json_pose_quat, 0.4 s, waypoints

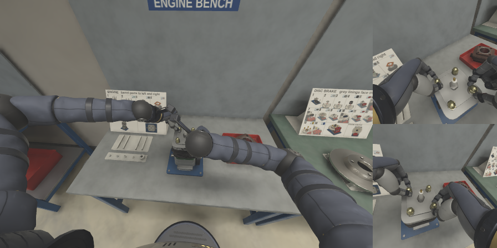R 466 9 263, 23 33 -92, 82 -57 0, 3, tips 6 34 123, 16 59 125, 7 45 63, -10 43 56, -22 42 51. L 534 78 264, -7 -40 -91, -98 19 -1, 5, tips 21 -31 125, 16 -58 125, 7 -45 62, -10 -43 56, -22 -42 51. Base. Head 5 46. Camera 131 8 709, 70 6 -72, 8 -100 0
{"right": {"position": [0.466, 0.009, 0.263], "rotation": [0.096, -0.866, -0.455, -0.182], "gripper": 0.003, "thumb": [0.006, 0.034, 0.123], "index": [0.016, 0.059, 0.125], "middle": [0.007, 0.045, 0.063], "ring": [-0.010, 0.043, 0.056], "little": [-0.022, 0.042, 0.051]}, "left": {"position": [0.534, 0.078, 0.264], "rotation": [0.159, 0.621, -0.755, 0.135], "gripper": 0.005, "thumb": [0.021, -0.031, 0.125], "index": [0.016, -0.058, 0.125], "middle": [0.007, -0.045, 0.062], "ring": [-0.010, -0.043, 0.056], "little": [-0.022, -0.042, 0.051]}, "base": [0.000, 0.000, 0.000], "head": [0.083, 0.798]}

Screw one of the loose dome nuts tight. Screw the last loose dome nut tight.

{"right": {"position": [0.465, 0.006, 0.263], "rotation": [0.095, -0.865, -0.457, -0.182], "gripper": 0.013, "thumb": [0.009, 0.025, 0.123], "index": [0.017, 0.068, 0.125], "middle": [0.007, 0.045, 0.065], "ring": [-0.010, 0.042, 0.058], "little": [-0.021, 0.041, 0.051]}, "left": {"position": [0.533, 0.077, 0.264], "rotation": [0.160, 0.620, -0.757, 0.133], "gripper": 0.016, "thumb": [0.020, -0.022, 0.124], "index": [0.016, -0.067, 0.124], "middle": [0.007, -0.045, 0.064], "ring": [-0.010, -0.042, 0.058], "little": [-0.022, -0.041, 0.052]}, "base": [0.000, 0.000, -0.001]}
